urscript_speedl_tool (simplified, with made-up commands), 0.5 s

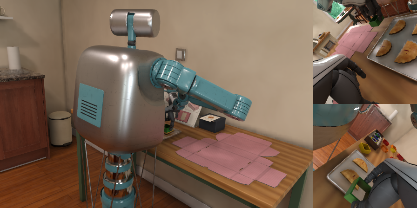R 74 480 1245, 0 100 0, -71 0 70, 26, tips 15 18 125, 15 74 125, 7 44 63. L 129 495 1507, 0 100 1, -44 -1 90, 42, tips 15 -8 124, 15 -85 125, 6 -43 74. Base. Camera 562, 1 28 96, 100 -4 0

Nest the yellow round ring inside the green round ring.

right: speedl(in_tool([0.000, 0.000, 0.000, 0.00, 0.00, 0.00]), a=5)
right: rq_move(225)
right: set_thumb([0.000, 0.000, 0.000])
right: set_index([0.000, 0.000, 0.000])
right: set_middle([0.000, 0.000, 0.000])
left: speedl(in_tool([0.000, 0.000, 0.000, 0.00, 0.00, 0.00]), a=5)
left: rq_move(144)
left: set_thumb([0.000, 0.000, 0.000])
left: set_index([0.000, 0.000, 0.000])
left: set_middle([0.000, 0.000, 0.000])
set_base([-0.022, 0.294, -0.005])
